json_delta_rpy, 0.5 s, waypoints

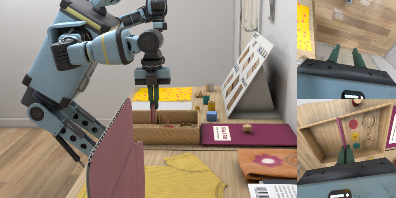R 454 -650 106, 0 0 -100, 100 -3 0, 4. L 420 148 182, 0 0 -100, 0 100 0, 40. Base. Camera 561 -1753 467, -11 95 -29, 99 10 -5

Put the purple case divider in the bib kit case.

{"right": {"position": {"x": 0.6, "y": -0.1, "z": -11.7}, "rotation": {"roll": -0.1, "pitch": 0.0, "yaw": 0.0}, "grip": 0.00}, "left": {"position": {"x": 0.0, "y": 0.2, "z": 0.2}}, "base": {"forward": 0.0, "left": -0.2, "turn_left": 0.0}}
